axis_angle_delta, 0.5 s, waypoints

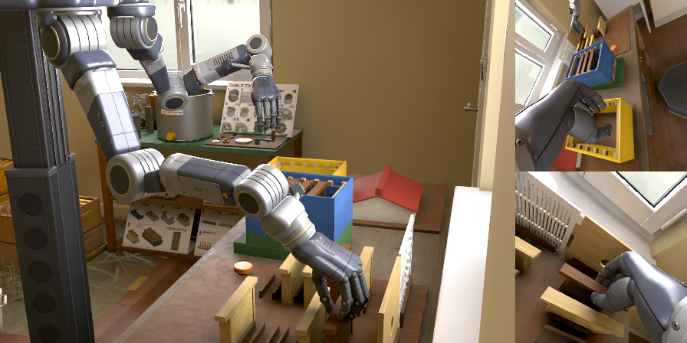R 598 -488 106, 7 5 -100, 97 -25 5, 15, tips 15 30 124, 21 60 126, 5 61 125, -12 61 122, -27 57 110. L 405 311 242, 0 -1 -100, -22 98 -1, 29, tips 15 -25 124, 21 -69 126, 4 -69 126, -12 -69 121, -28 -71 109. Base. Camera 550 -1387 605, -9 95 -28, 100 9 -2

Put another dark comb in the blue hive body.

right position: -0.1 0.2 8.1; rotation: -0.67 -0.29 -0.68 0.1; gripper: 0.0; thumb: 0.1 1.6 -0.4; index: 0.0 -1.0 -0.3; middle: 0.0 -0.4 -0.2; ring: 0.0 -0.3 -0.1; little: 0.0 0.0 0.0
left position: 0.0 0.0 0.0; rotation: -0.94 -0.34 0.01 0.1; gripper: 2.9; thumb: 0.0 0.0 0.0; index: 0.0 0.0 0.0; middle: 0.0 0.0 0.0; ring: 0.0 0.0 0.0; little: 0.0 0.0 0.0
base: 0.0 0.0 0.0
